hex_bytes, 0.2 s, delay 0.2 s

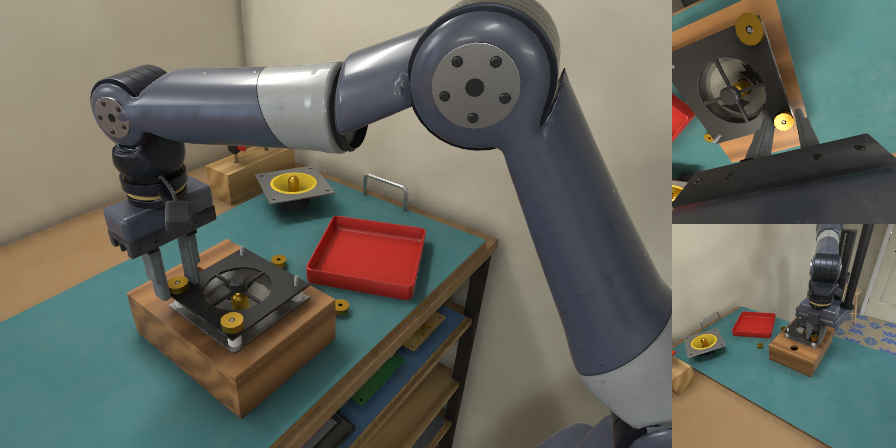R -197 387 486, 0 100 0, -66 0 -75, 32. Camera 511, 0 53 85, 100 0 0

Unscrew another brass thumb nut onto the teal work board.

8007F77FE7FC802CFFB54
